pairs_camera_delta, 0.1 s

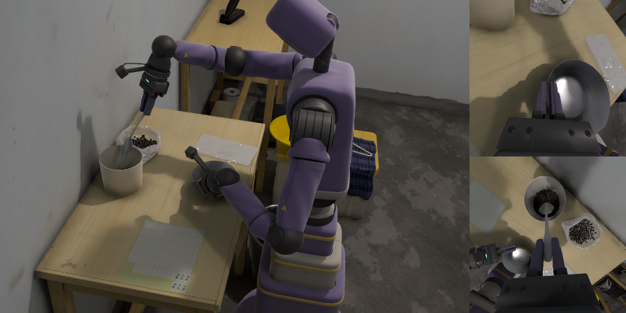R -243 -129 1435, -33 86 38, -59 -51 63, 13. L -103 73 1471, -47 8 88, 75 -50 44, 5. Camera 951, 7 -81 -59

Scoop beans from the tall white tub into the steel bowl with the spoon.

R: position x=-4 y=+32 z=+20 rotation rx=+1.9 ry=+1.5 rz=-1.8 grip=-3 | L: position x=+0 y=+0 z=+0 rotation rx=-0.3 ry=-0.1 rz=+0.2 grip=-1
